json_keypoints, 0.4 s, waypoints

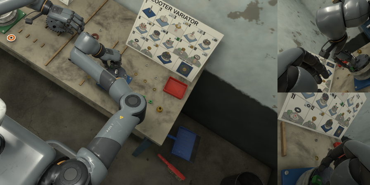R 597 -23 99, -11 -20 -97, 73 -68 6, 15, tips 16 24 124, 25 68 125, 6 44 75, -13 40 66. L 599 190 185, 16 -51 -84, -25 81 -54, 31, tips 17 -23 123, 26 -70 124, 6 -71 125, -15 -71 121. Base. Camera 103 -277 1106, 41 7 -91, 52 -84 17
{"right": {"points": [610.1, 1.7, 215.5, 584.6, -10.7, 97.6, 610.4, -34.6, 99.8], "thumb": [16.5, 24.2, 123.5], "index": [25.4, 68.1, 124.5], "middle": [5.6, 43.8, 74.6], "ring": [-13.1, 40.1, 66.2]}, "left": {"points": [579.4, 251.9, 286.6, 592.4, 210.9, 171.7, 605.1, 169.7, 199.3], "thumb": [16.8, -22.8, 123.5], "index": [25.7, -70.4, 124.4], "middle": [5.6, -70.6, 124.8], "ring": [-14.7, -71.1, 121.1]}, "base": [0.0, 0.0, 0.000]}

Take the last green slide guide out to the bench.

{"right": {"points": [610.2, 1.8, 213.9, 585.0, -10.6, 95.9, 610.6, -34.2, 98.1], "thumb": [16.6, 24.3, 123.5], "middle": [5.6, 44.1, 74.4], "ring": [-13.4, 39.9, 65.6]}, "left": {"points": [579.4, 251.9, 286.7, 592.4, 210.7, 171.9, 605.0, 169.8, 199.2], "thumb": [16.7, -22.8, 123.5], "index": [25.8, -69.8, 124.3], "middle": [5.6, -70.4, 124.8], "ring": [-15.1, -71.0, 121.1]}}
